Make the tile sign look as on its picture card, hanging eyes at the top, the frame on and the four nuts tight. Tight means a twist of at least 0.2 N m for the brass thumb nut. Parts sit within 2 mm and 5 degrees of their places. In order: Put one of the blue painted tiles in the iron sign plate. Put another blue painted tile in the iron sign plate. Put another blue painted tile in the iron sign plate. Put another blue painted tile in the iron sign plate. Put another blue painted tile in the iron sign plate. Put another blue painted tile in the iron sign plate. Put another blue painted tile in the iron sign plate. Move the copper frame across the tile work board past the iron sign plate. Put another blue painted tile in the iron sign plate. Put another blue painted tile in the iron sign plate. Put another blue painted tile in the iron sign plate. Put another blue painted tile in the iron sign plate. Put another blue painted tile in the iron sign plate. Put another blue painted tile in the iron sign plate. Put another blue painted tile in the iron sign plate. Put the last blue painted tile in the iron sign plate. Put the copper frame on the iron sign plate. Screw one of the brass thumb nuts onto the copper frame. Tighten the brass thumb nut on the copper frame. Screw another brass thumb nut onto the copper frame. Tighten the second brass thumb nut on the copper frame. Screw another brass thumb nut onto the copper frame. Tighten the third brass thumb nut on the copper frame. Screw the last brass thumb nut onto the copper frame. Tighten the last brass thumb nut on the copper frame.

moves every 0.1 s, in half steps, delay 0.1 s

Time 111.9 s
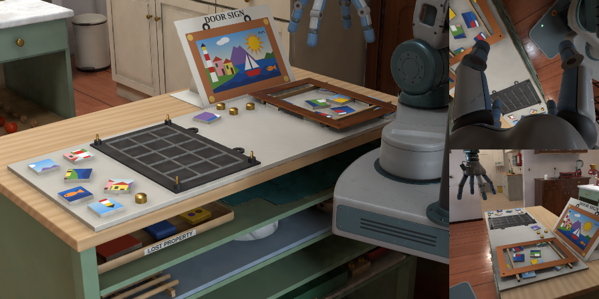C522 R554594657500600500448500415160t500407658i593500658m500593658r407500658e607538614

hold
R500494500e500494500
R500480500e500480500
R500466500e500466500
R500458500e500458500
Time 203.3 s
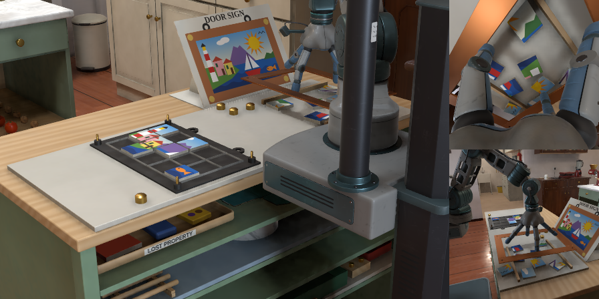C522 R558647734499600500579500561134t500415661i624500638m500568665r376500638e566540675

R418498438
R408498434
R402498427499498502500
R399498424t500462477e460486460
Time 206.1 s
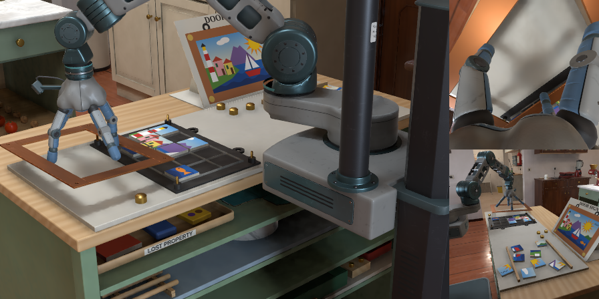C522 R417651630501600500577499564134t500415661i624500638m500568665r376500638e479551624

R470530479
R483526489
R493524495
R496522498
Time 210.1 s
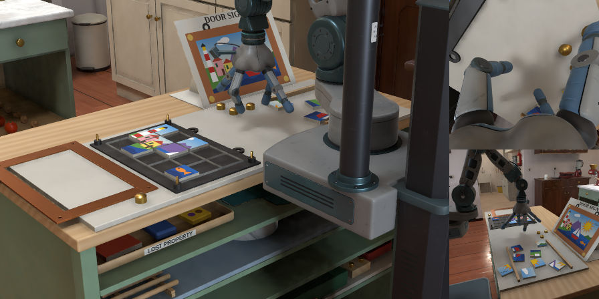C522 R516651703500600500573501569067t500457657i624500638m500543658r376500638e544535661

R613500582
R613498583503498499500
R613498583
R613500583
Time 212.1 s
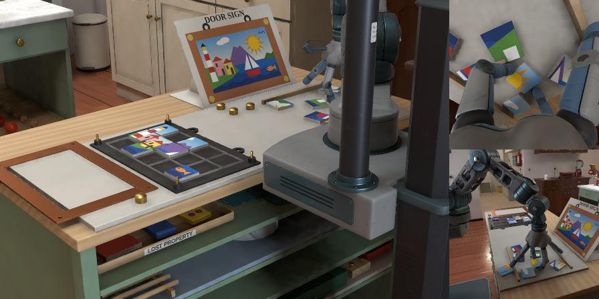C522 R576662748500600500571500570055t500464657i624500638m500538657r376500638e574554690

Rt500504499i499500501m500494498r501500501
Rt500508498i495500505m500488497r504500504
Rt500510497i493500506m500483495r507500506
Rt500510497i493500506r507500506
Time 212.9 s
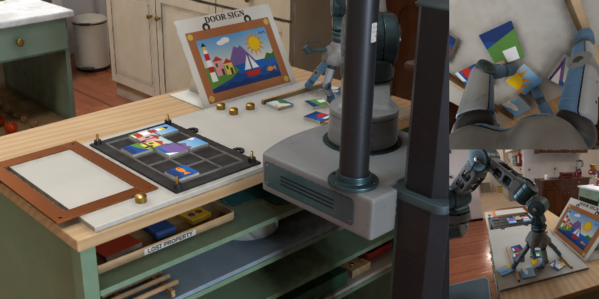C522 R576663748500600500571500570050t500466656i614500647m500535656r384500645e574554690

R500494500i493500505r507500505e509496495
R500482500t500505499i494500504r507500505
R502478501i497500502m500493498r507500505
R500486500i499500500r505500503
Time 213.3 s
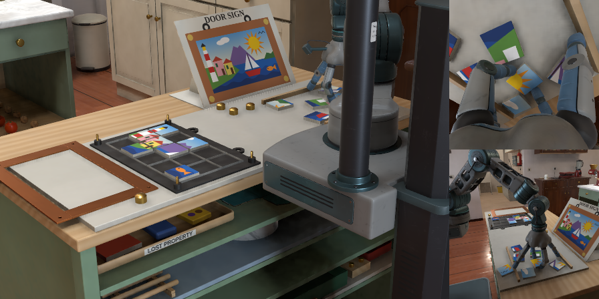C522 R576661748500600500571500570050t500466657i606500652m500536657r389500649e575553689

Ri501500499
Ri499500500r501500500
Ri497500502r502500501
R499496497i496500502r504500502
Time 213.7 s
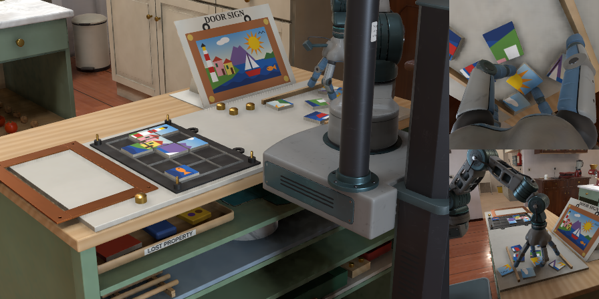C522 R576659748500600500571500570050t500466657i605500652m500536657r394500652e575552689

R492480492
R483462482r504500502
R468458467i498500501r504500502
R453468450500502500500i497500501
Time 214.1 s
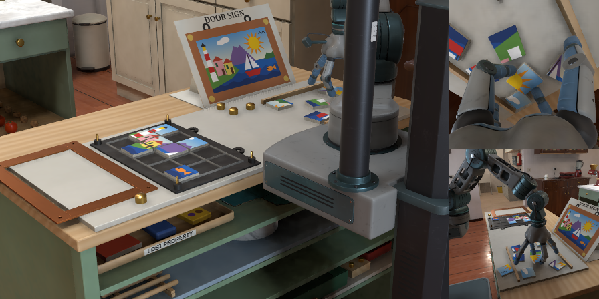C522 R574656746500600500571500570050t500466657i601500654m500536657r398500654e574549686

R435482432
R421494418r502500501
R413500408498502499500
R408500404
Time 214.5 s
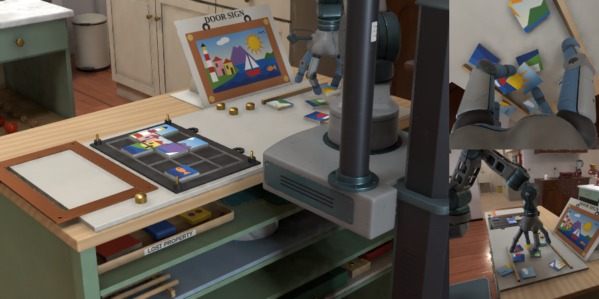C522 R562651733500600501572500569050t500466657i598500655m500536657r401500655e568541676

R405498400498504499500
R405498400
R406498403499502502500e463480443
R408500404499502502500e466484447
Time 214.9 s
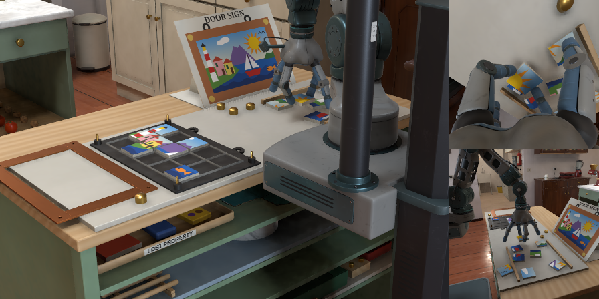C522 R542651712500600501574499568050t500466657i598500655m500536657r402500656e558534664

R409500402e460488449
R406500403498502499500e457490452
R406498403
R406498403497502501500
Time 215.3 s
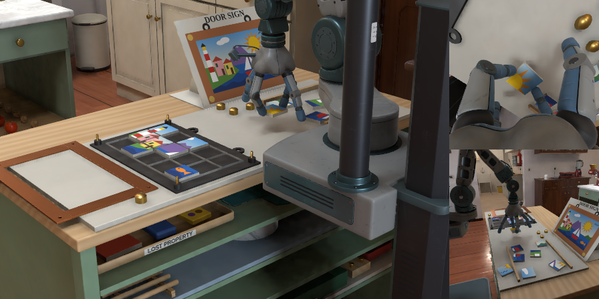C522 R523651692500600501575499566050t500466657i598500655m500536657r402500656e549531653

R406498403497502501500e467498471
R406500403500502500500e471502481
R413500406500502500500e470506488
R416500411499502502500e463506485
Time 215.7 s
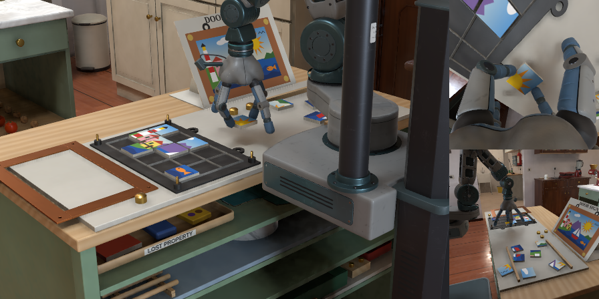C522 R503651672501600501576499565050t500466657i598500655m500536657r402500656e542530646

R429502425497502501500e459506483
R444506442497502501500
R464516461
R478524476
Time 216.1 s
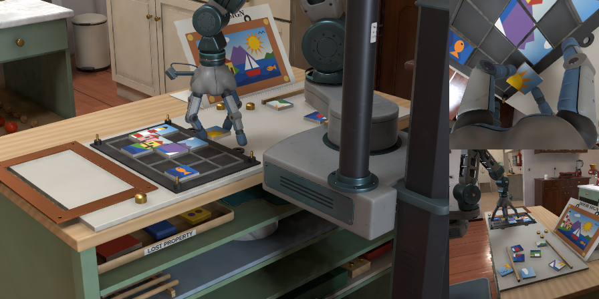C522 R488652656500600500577499564050t500466657i598500655m500536657r402500656e533532643

R489524489
R497516497
R500508500
hold
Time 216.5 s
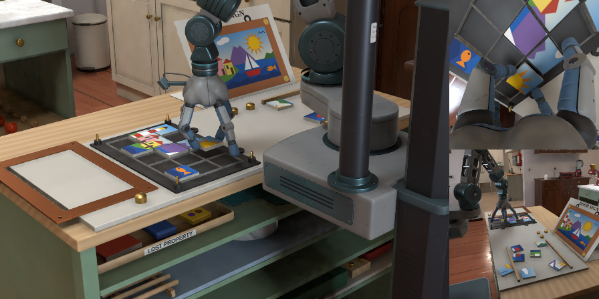C522 R485656652500600500577500564050t500466657i598500655m500536657r402500656e527533642

hold
hold
R502512501
R502524501t500504499i501500500m500494499r499500499
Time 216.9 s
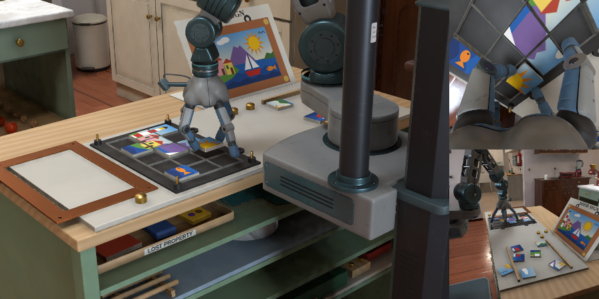C522 R485657653500600500577500564050t500466657i598500655m500536657r402500656e527533642

R499524502i503500499m500495499r497500498
R499516502t500503499i505500498r495500497
R500510500i506500497m500495499r494500497
R500506500i506500497r494500497
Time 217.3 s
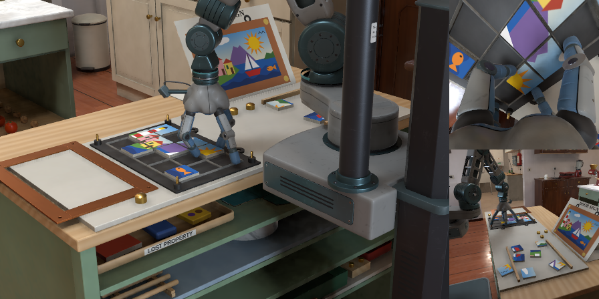C522 R485661653500600500577500564051t500466657i602500654m500536657r398500654e523535643

R500504500t500502500i506500496m500496499r494500497
Ri505500496r495500497
Ri504500497r496500497
Ri503500498r497500498
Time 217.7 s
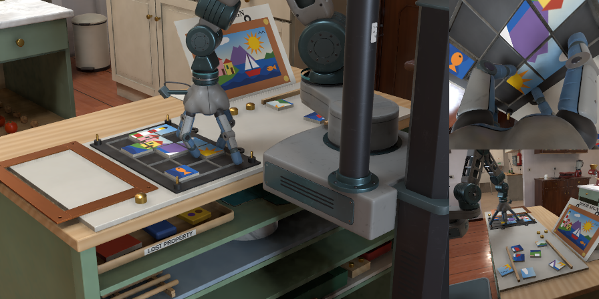C522 R485661653500600500577500564051t500466657i608500650m500537657r392500650e522535643

hold
Rt500501500m500498500
Rt500500499i498500501m500500501r501500501
Rt500498500i498500501m500502500r502500501
Rt500496500m500505500
Rt500491500i504500497m500508500r497500498
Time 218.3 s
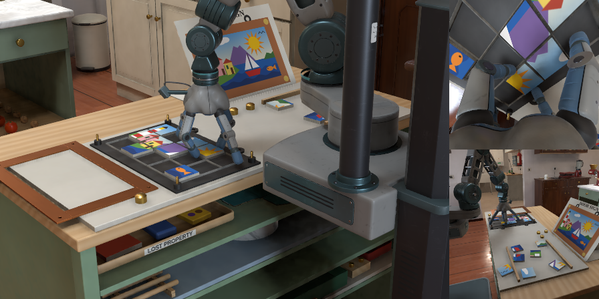C522 R485661653500600500577500564052t500465657i609500649m500537657r391500650e522535643

Rt500489501i509500494m500509501r490500493
Rt500489501i510500493m500510501r489500492
Rt500492501i508500494m500510501r490500492
R501498498t500493501i508500494m500509501r493500494
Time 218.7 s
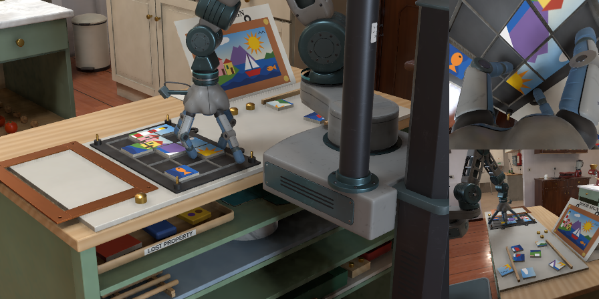C522 R485661653500600500577500564066t500457657i617500644m500542657r382500644e522535643

R501486498t500496501i506500495m500504501r495500495
R506472502500502500500t500505499i503500498m500492499r498500499
R513460510t500514497i496500503m500479495r503500503
R526458521500502500500t500503500i501500499m500497500r499500499
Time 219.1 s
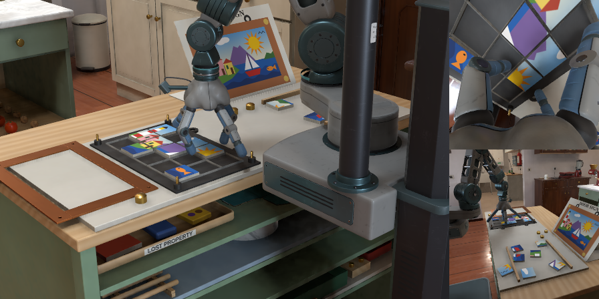C522 R486657653500600500577500563069t500456657i623500639m500544657r377500639e525534643

R543464533500504500500
R560478549500506500500e569492517
R578490563501508498500e571500527
R592498575501508498500e573502528
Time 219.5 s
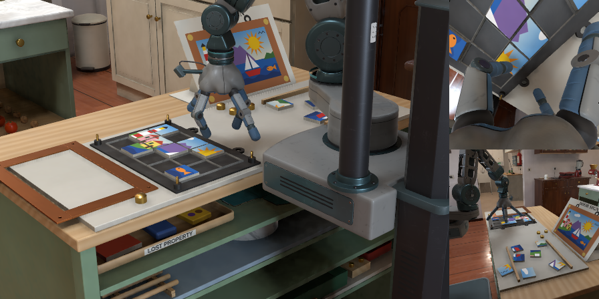C522 R495651661499600500579500561066t500457657i624500638m500542657r376500638e538531644

R600500578500510500500e574502524
R602500579498510499500e571502523
R603500581500510500500
R602500583500510500500
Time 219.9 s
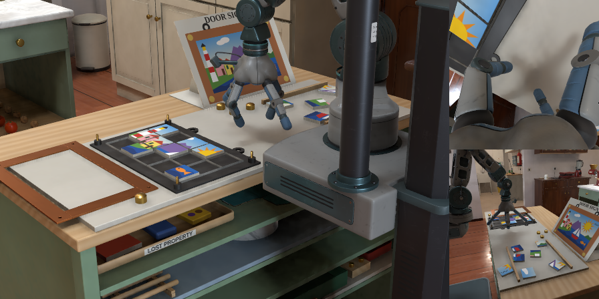C522 R516651677500600500583500555067t500457657i624500638m500543657r376500638e553532649

R603500581500510500500
R605500582501510498500
R606502583501510498500
R606500583501510498500
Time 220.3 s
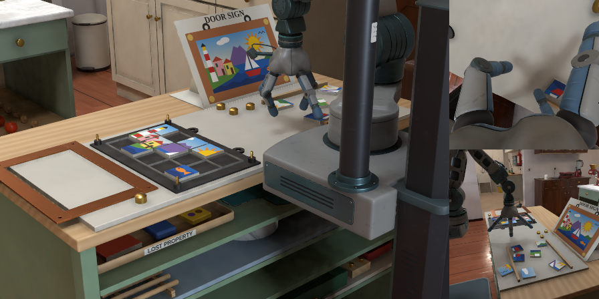C522 R538651695500600500587500550067t500457657i624500638m500543657r376500638e565532654

R605500580500510500500
R602500579502510501500
R597500575503510499500e546520534
R585504567501510498500
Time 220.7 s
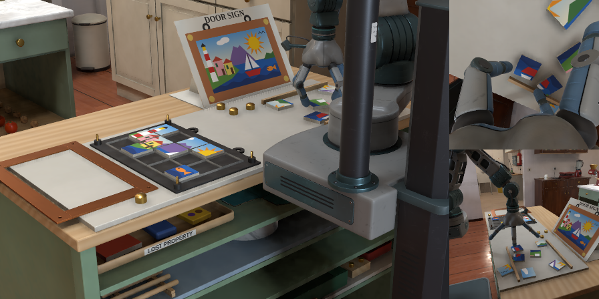C522 R560651711499600499590501543067t500457657i624500638m500543657r376500638e574535661

R570512555501508498500
R550522540
R532526526503504499500
R518522514
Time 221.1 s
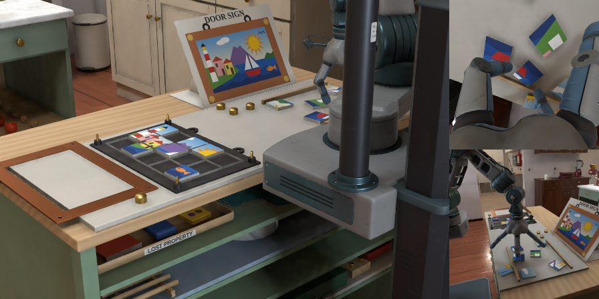C522 R573654722500600499592500539067t500457657i624500638m500543657r376500638e581540669

hold
hold
hold
hold
